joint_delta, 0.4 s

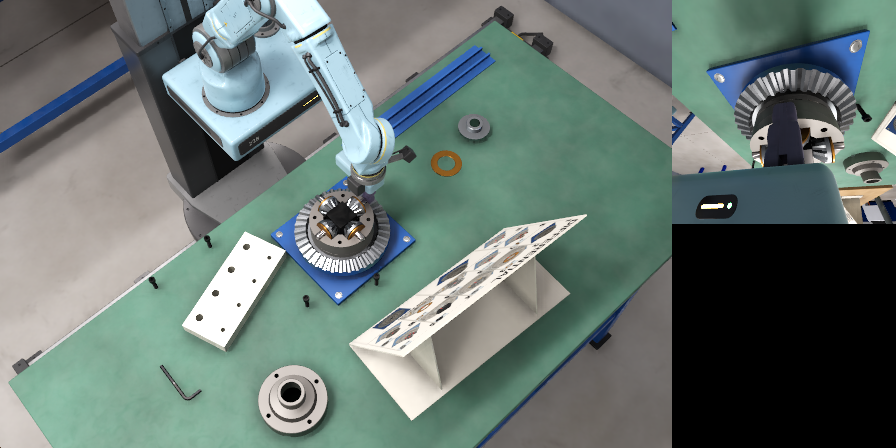R joints 0 30 -2 103 -13 54 73, 559 -16 94, 0 0 -100, 100 0 0, 0. Torso joints 487. Base. Camera 1176 -578 1453, -39 30 -87, 66 75 -4

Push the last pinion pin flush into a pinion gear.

R504501500500500499496500 B500500500
